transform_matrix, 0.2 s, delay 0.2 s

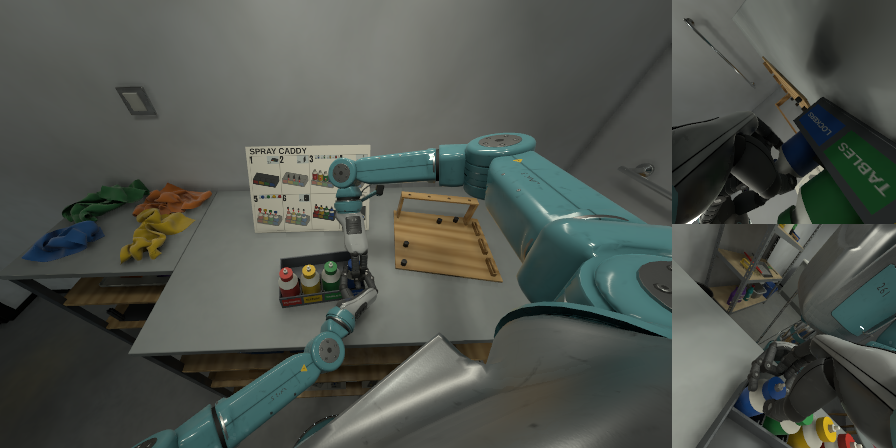R 380 -269 138, 0 1 -100, -89 45 0, 43, tips 15 18 125, 24 75 126, 6 76 126. L 379 -270 99, 91 -40 -7, 40 92 -1, 17, tips 7 -25 123, 14 -70 125, 6 -45 63. Base. Head -32 45. Camera 114 -43 616, 60 -38 -70, -54 -84 0
right matrix: -0.448 -0.894 0.000 0.380 -0.894 0.448 0.008 -0.269 -0.007 0.003 -1.000 0.138; gripper: 0.043; thumb: 0.015 0.018 0.125; index: 0.024 0.075 0.126; middle: 0.006 0.076 0.126
left matrix: -0.071 0.398 0.915 0.379 0.018 0.918 -0.397 -0.270 -0.997 -0.011 -0.072 0.099; gripper: 0.017; thumb: 0.007 -0.025 0.123; index: 0.014 -0.070 0.125; middle: 0.006 -0.045 0.063
base: 0.000 0.000 0.000
head: -0.565 0.781

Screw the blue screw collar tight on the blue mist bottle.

right matrix: -0.100 -0.995 -0.001 0.381 -0.995 0.100 -0.001 -0.271 0.001 0.000 -1.000 0.132; gripper: 0.033; thumb: 0.015 0.023 0.125; index: 0.024 0.069 0.126; middle: 0.006 0.070 0.126
left matrix: -0.081 0.399 0.913 0.378 0.037 0.917 -0.398 -0.267 -0.996 0.002 -0.089 0.087; gripper: 0.002; thumb: 0.017 -0.047 0.117; index: 0.018 -0.048 0.118; middle: 0.006 -0.044 0.063
head: -0.568 0.779
